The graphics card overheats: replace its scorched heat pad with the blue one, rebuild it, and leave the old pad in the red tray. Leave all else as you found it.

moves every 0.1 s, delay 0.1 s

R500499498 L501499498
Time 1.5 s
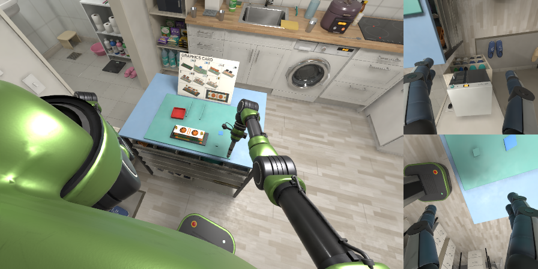C558 R549701359500600500548500588126t500425646i512574647m488574647e557622290 L367696370500600500452500412126t500575645i512426647m488426647e426638315

B501503501
B503509504
B506518509
L498501501 B509528513
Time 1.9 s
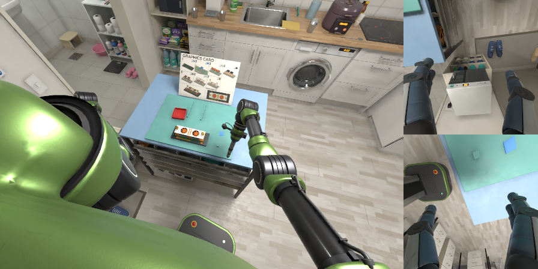C558 R548701360500600500548500588126t500425646i512574647m488574647e555622293 L366695371500600500452500412126t500575645i512426647m488426647e425638317

B512537517
B514543520
B515548523
B516552525
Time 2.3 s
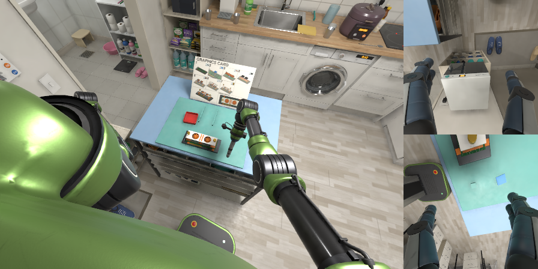C558 R549702359500600500548500588126t500425646i512574647m488574647e557621291 L366696370500600500452500412126t500575645i512426647m488426647e426638316

B516554526
B516554525
B516553524
B516549523
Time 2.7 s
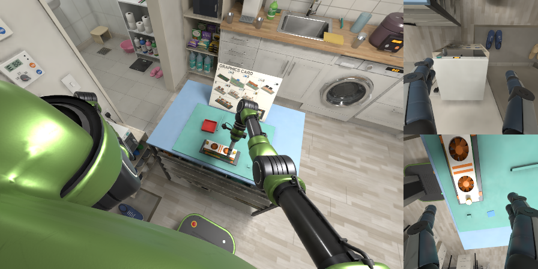C558 R549701359500600500548500588126t500425646i512574647m488574647e557622290 L367696370500600500452500412126t500575645i512426647m488426647e427638315

B514544522
B512538519
B510531515
B507522510
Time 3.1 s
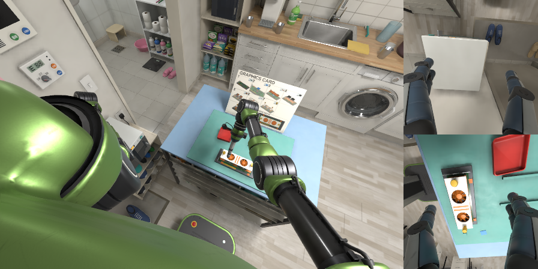C558 R550702358500600500548500588126t500425646i512574647m488574647e559622289 L368696369500600500452500412126t500575645i512426647m488426647e428638314

B504513506
R503498495
hold
hold
